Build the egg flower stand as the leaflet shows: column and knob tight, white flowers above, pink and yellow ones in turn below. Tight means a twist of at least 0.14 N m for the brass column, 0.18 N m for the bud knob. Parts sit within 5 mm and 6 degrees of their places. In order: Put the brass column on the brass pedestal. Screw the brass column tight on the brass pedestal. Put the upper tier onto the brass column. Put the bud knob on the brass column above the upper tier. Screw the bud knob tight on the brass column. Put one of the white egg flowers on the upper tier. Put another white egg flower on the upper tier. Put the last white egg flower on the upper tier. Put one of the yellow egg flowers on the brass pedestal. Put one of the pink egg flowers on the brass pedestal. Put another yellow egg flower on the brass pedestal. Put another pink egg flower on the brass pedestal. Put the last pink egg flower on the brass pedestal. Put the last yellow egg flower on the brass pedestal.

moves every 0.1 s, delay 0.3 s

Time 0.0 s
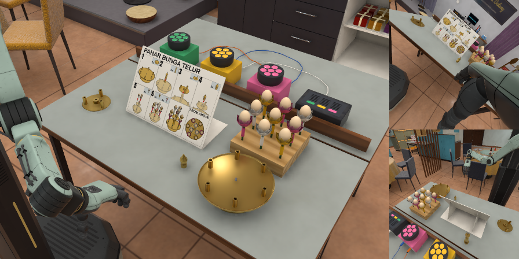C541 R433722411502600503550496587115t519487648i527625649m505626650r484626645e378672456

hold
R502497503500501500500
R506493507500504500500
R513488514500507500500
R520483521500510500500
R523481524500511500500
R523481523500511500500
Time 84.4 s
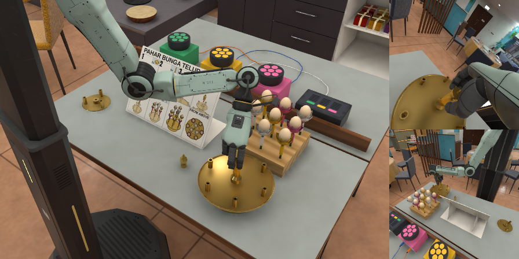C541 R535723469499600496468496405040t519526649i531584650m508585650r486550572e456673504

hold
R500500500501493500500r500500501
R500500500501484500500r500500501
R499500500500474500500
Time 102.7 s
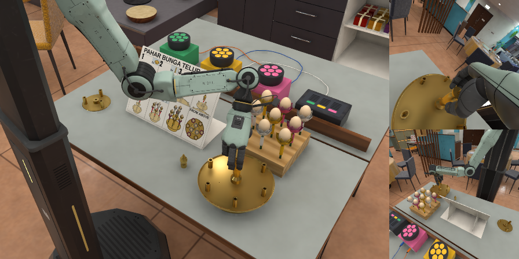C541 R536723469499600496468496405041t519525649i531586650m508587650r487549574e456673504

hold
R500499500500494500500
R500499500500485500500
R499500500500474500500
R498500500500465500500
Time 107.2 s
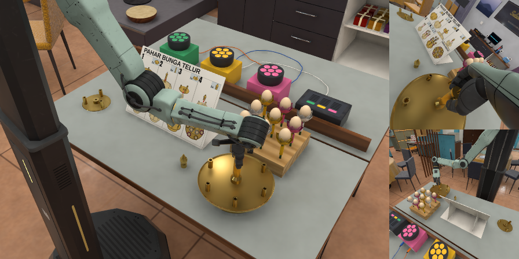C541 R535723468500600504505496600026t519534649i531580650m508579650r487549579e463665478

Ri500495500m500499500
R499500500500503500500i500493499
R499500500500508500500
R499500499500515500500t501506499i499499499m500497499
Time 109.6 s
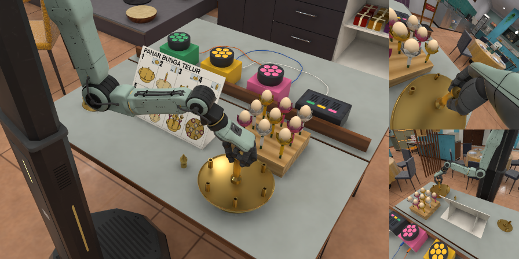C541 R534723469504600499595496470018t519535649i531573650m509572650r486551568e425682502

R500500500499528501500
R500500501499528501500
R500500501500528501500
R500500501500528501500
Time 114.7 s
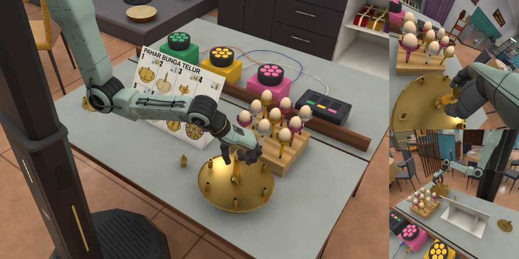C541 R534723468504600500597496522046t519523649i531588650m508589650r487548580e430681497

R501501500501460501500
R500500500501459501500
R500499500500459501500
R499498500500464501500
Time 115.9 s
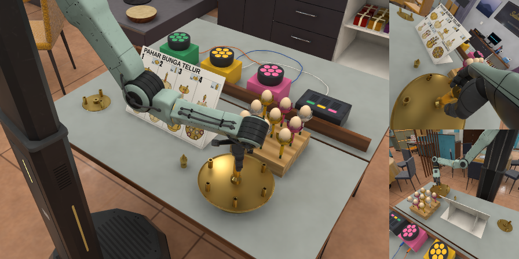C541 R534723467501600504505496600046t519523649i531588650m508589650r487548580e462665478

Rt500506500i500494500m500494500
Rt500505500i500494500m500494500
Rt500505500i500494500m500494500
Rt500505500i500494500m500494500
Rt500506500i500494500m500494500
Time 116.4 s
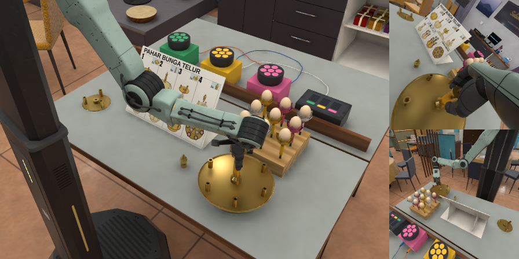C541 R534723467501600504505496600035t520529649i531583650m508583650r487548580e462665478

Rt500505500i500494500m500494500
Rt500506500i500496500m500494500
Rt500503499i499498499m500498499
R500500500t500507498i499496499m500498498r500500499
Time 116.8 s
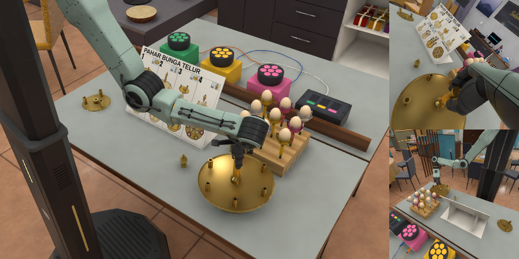C541 R534723467501600504505496600022t520535649i531576650m508576650r487548580e462665478

Rt500509497i499495498m500497497r500500496
R500500500500504500500t500508498i499496499
R500499500500509500500r500500496
R500499501500516500500t501507498i499496499r500500497
R500499501500524500500r500500497
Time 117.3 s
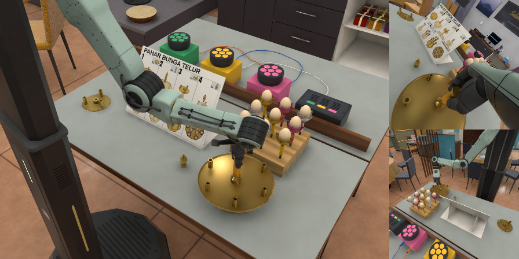C541 R534723467500600504506496600018t520537649i531574650m508574650r487549577e462665478

R500499500500527500500m500497499r500501497
R500500500500528499500t501509498r500501497
R500500501500528499500i499495498r500501497
R500499501500528499500r500501497
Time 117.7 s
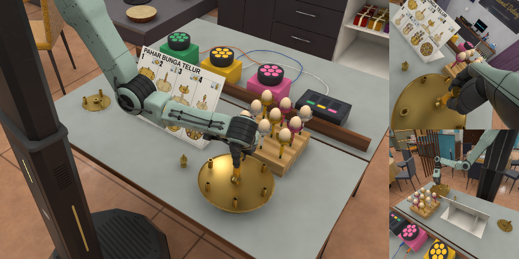C541 R534723467501600504534496594018t519537649i531574650m508574649r487549573e456669480

R500500500500528500500r500501497
R500500500500528500500
R500500500499527500500
R500500501499527499500t502509498i499496499r500501499
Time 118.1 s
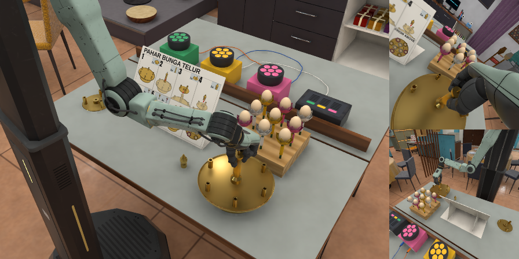C541 R534723468503600503570496571018t519536649i531573650m508574649r487550569e445676486

R500500501500528499500
R500499500500528500500
R500499500499528500500
R500499500499528500500
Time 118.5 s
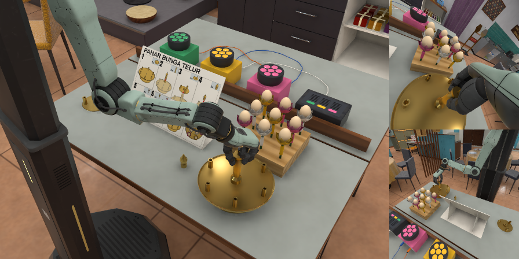C541 R534723468504600501593496536018t519536649i531573650m508574649r487551568e435680493

R501499500500528500500
R501499500500528499500
R500500501499528499500
R500500501499527500500
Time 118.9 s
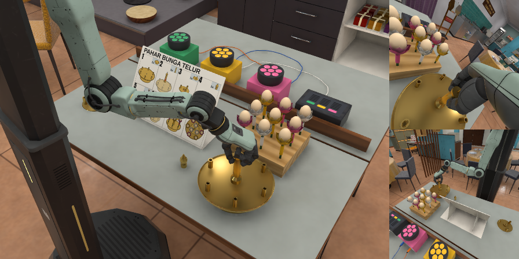C541 R534723469503600500600497494018t520537649i531574650m508574650r486552567e427682499

R501500500500527500500
R501500500500528500500
R501500500500528501500
R501500500500528501500
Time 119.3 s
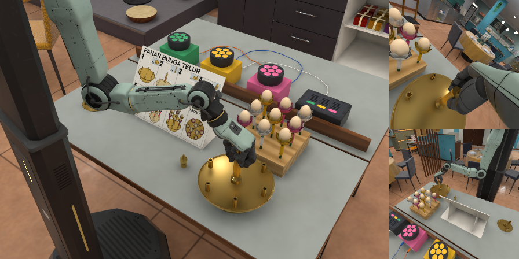C541 R534723469504600498589496454018t518537649i531573650m508574650r486552567e424682502

R501500500500528501500t505509498
R501500500500529501500
R501500500500529501500t507509498
R500501500500528501500
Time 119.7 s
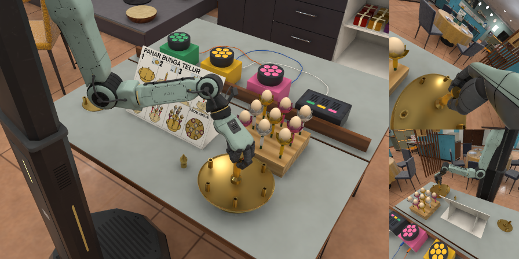C541 R534723469503600497562496421017t516537649i531573650m508573649r486552567e428682504

R500501500500528501500
R500500500500528501500
R499500500500528502500
R499500500500528501500
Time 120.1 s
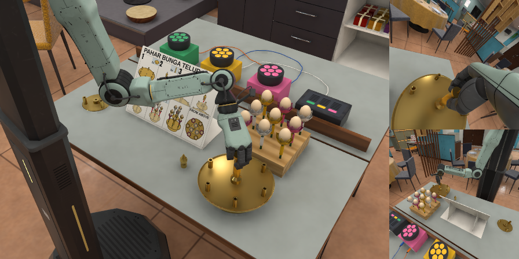C541 R535723469502600496523496403018t519536649i531573650m508574650r486552567e437680504

R499500499500525501500
R499500499501519501500
R499500499501511501500
hold
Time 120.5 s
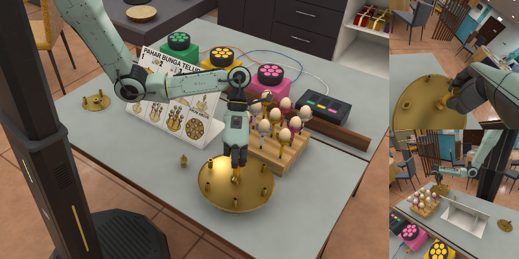C541 R536723469500600495482495402018t521537649i531572650m508575650r486552567e449676504

R499500500500501501500
hold
Rt502509498
Rt501504499i500499500m500498500
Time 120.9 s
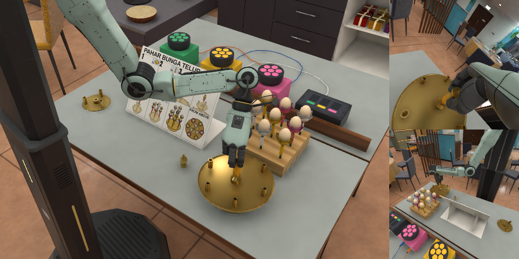C541 R536723469499600496468496405018t520536649i531572650m508574650r486552567e455673504

Rt500499500i500501500m500501500
hold
Ri500501500
Rt500499500i500501500m500501500
Rt500499500i500502500m500502500
Rt500495500i500506500m500506500r500499501
Rt500492500i500509500m500509500r500498506
Rt499490500i500512500m500511500
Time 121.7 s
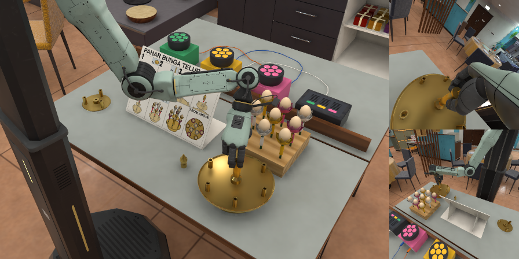C541 R535723469498600496468496405022t520534649i531574650m508576650r486552567e456673504

Ri500509500r500499506
Rr500499507
Rr500499506
hold
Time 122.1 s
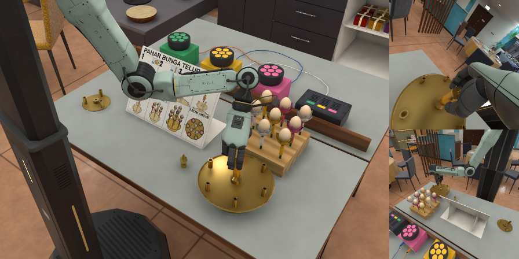C541 R535723469498600496468496405041t520526649i531585650m508586650r487549573e456673504

Rr500500502
R500500500500495500500
R500500500500487500500
R499500500500476500500
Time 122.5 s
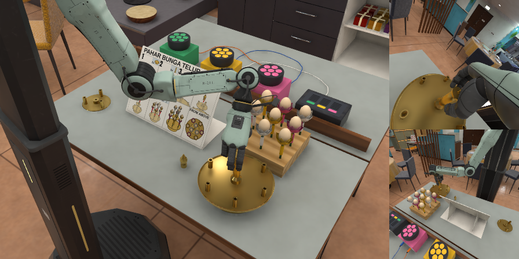C541 R535723469498600496468496405046t519523649i531588650m508588650r487548579e456673504

R499500500500466499500
R499500500500462499500
R500500500500460500500
R500500500500461500500
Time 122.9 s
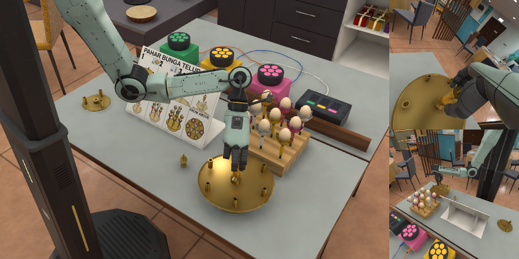C541 R535723469499600496495496400046t519523649i531588650m508588650r487549580e450676504

R500500500500464499500
R499500499500466499500
R499500499500468499500
R499500500501470499500
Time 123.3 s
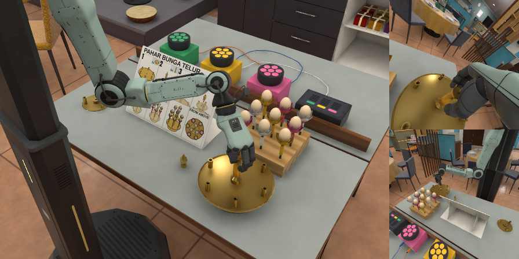C541 R535723469501600496551497414046t519523649i531588650m508588650r487549580e434681504

R500500500501471499500
R500500499500471499500
R500501499500472499500
R500501500501475500500
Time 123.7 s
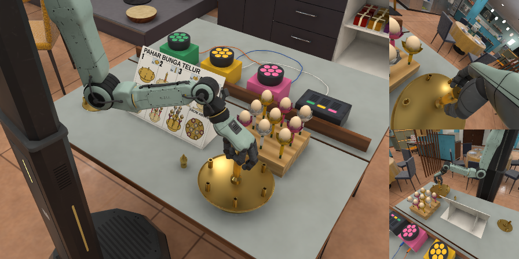C541 R534723469502600498585497448046t519523649i531588650m508588650r487549580e426682503

R500500500501478500500
R500499499500486500500
hold
hold
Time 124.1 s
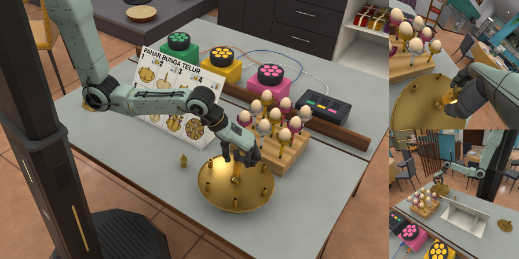C541 R534723469504600499599496485046t519523649i531588650m508588650r487549580e425682501

hold
hold
Rt500504500i500497500m500497500
Rt500507500i500495500m500495500
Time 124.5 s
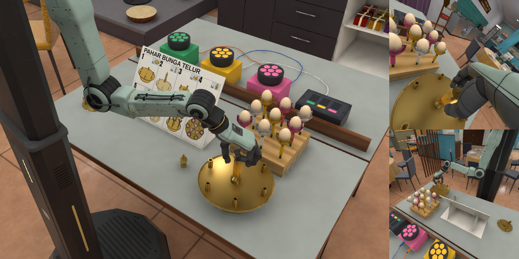C541 R534723468504600499600496494046t519523649i531588650m508588650r487549580e426682500

Ri500495500m500495500
Rt500506500i500495500m500495500
Rt500505500i500495500m500495500
Rt500505500i500495500m500495500
Rt500505500i500495500m500495500
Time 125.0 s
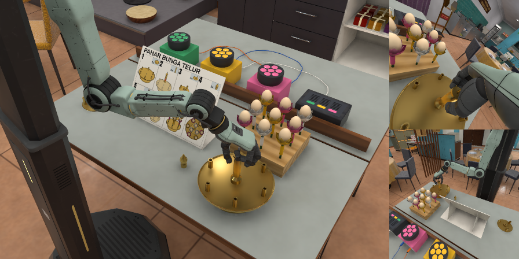C541 R534723468504600499600496493036t519529649i531584650m508584650r487549580e426682500

Rt500505500i500495500m500495500
Rt500501500i500495500m500495500
Ri500495500m500495500
Rt500500499i500494500m500495500
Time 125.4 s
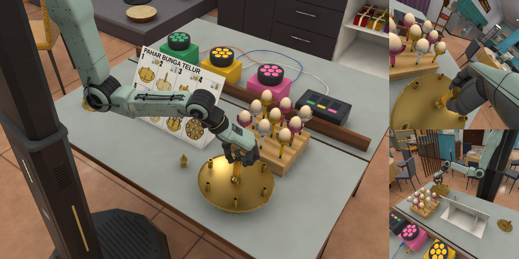C541 R534723468504600499600496493025t520534649i531578650m508578650r487549580e426682500

Ri500500499m500498500
Rt501510498i499497499m500498499r500500499
Rt501518496i498494498m500495497r500500496
Rt502521494i498491497m500493496
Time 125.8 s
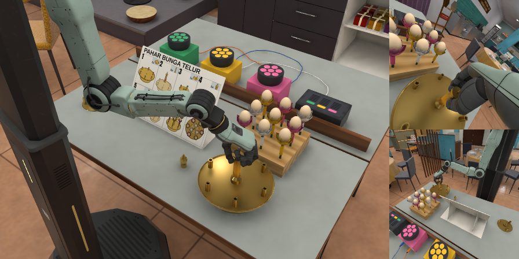C541 R534723468504600499600496493020t519534649i531574651m508573650r487549580e426682500

Rt501516496i499492498m500494497r500500496
Rr500500497
Rr500500497
Rr500500497
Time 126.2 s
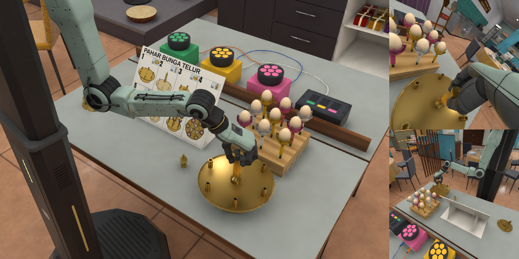C541 R534723468504600499600496493017t519537649i531574650m508573650r487549577e426682500

Rr500501497
hold
Rr500501497
hold
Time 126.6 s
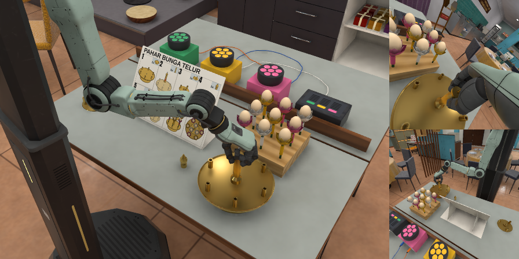C541 R534723468504600499600496493017t519537649i531573650m508573650r487549573e426682500

hold
R500501500r500501498
hold
R500501500500503500500t502516495i498492497m499493497r500502499
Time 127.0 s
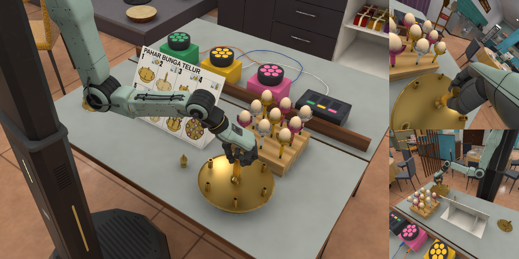C541 R534723468504600499600496493017t519537649i531573650m508573650r487550569e426682500

R500501500500506500500t502517495
R500501500500509500500t502518495i498491497
R500501500500512500500t503520494i498490497m500492497
R500501500500514500500t504521493m500491496
R500501500500514500500
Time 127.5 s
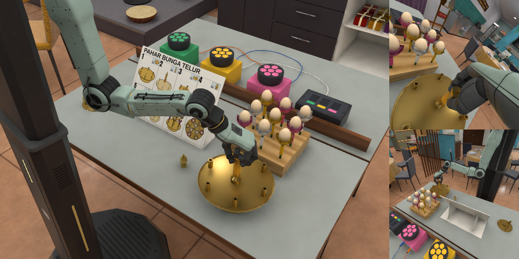C541 R534723469504600499599496489017t519537649i531573650m508573650r487552568e426682500

R501500500500514500500t506520494
R501500500500514500500
R501500500500511500500
R501500500499508500500t509521494
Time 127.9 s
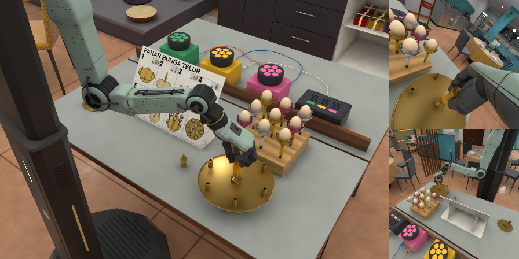C541 R534723469504600499595496470016t516538648i531573650m508573650r487552568e424682502

hold
R501500499500502500500
hold
hold
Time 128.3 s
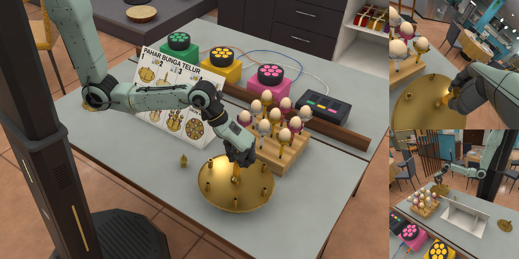C541 R534723469504600498589496455016t515537648i531572650m508573650r487552568e424682503

Rt511521494m499490496
hold
hold
R501500500500503500500
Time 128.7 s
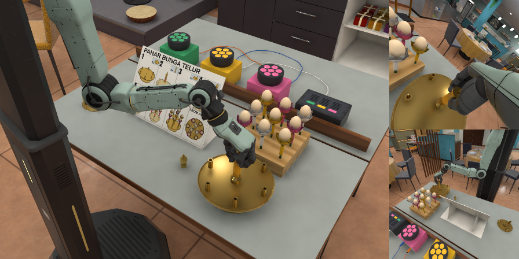C541 R534723469504600498588496454016t516537648i531572650m508573650r487552568e425682503

R501500500500506500500
R501500499500510500500
R501500499500513500500
R501500499500514500500t511522493
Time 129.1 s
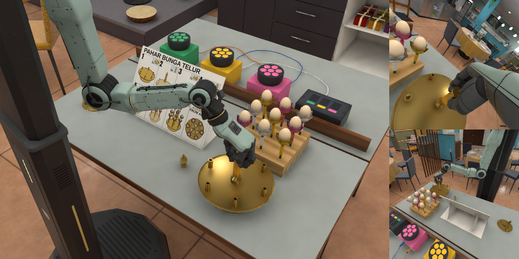C541 R534723469504600498587496451016t517537649i531572650m508572649r487552568e425682503

R501500500500514500500
R501500499500515500500
R501500500500514500500
R501500500500512500500
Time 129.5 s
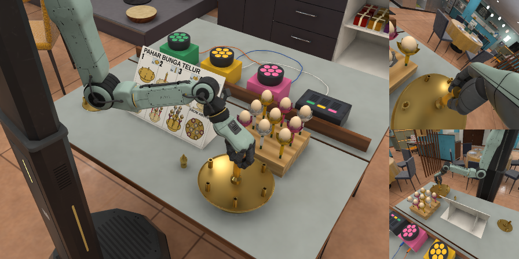C541 R534724469503600498577496436016t517537649i531571650m508573649r487552568e426682503

R500500500500509501500
hold
hold
R499500499500501500500
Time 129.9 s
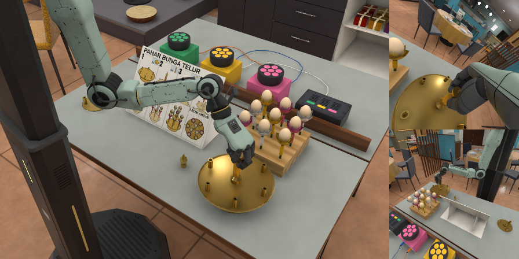C541 R535724469503600497564496423016t521537649i531571650m507573650r487552568e428682504

Rt506521494i498492497
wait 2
R500500499500504500500
R500500499500507500500
R499500499500510500500
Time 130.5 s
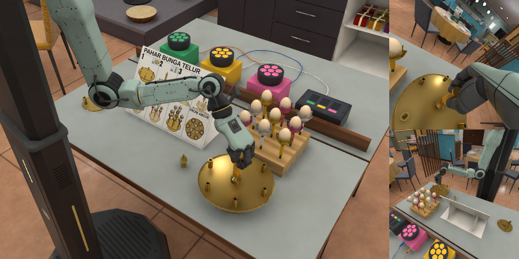C541 R535724469502600497562496422015t521537649i531571650m507573650r487552568e429682504

R499501499500513500500
R499501499500515500500t504521493m500489495
R499500499500514501500
R499500499500514501500
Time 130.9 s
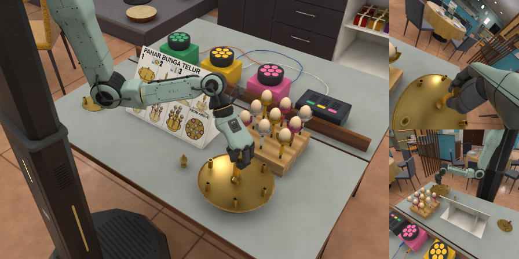C541 R535724469503600497553496415015t523538649i531570649m507573650r487552568e431681504

R498500499500514500500t503520494
R498500499500512500500
R497499499500509501500
R497499499500505501500t502520493i499495498m499487494
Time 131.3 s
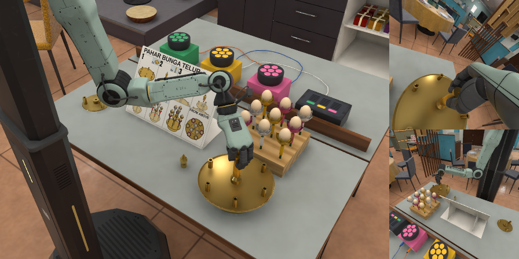C541 R535724469502600496535496406015t522538649i530569649m508574650r487552568e435680504

hold
hold
hold
hold
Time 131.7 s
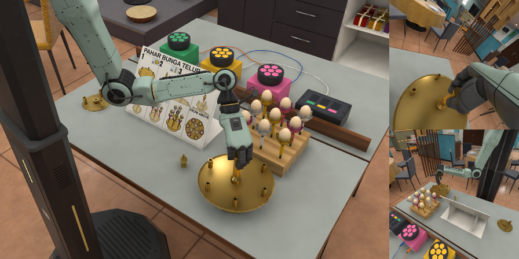C541 R536724469501600496525496403014t522538649i531569649m508575650r487552568e439679504

Rt501510497i499498499m500493497
Rt500501500i500500501m500499500
Rt500499500i500501500m500501500
hold
Rt500500499i500501499m500501499
R498500500t499500500m500501500
Rt499496500i500504500m500505500r500500501
Rt498492500i500511500m500508500r500498505
Rt497488499i500517500m500510500r500497508
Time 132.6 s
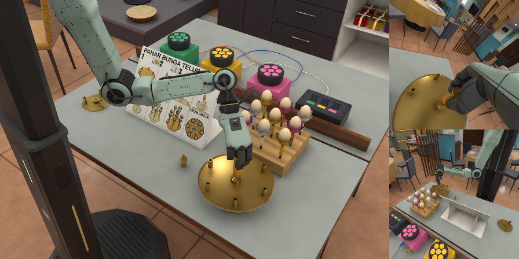C541 R535723469501600496525496403020t522535649i531572649m508576650r487552568e439679504

Rt498489499i499516500m500511500r500497508
Rt499493500i500509501m500507500r500499506
Rr500500504
Rr500500503
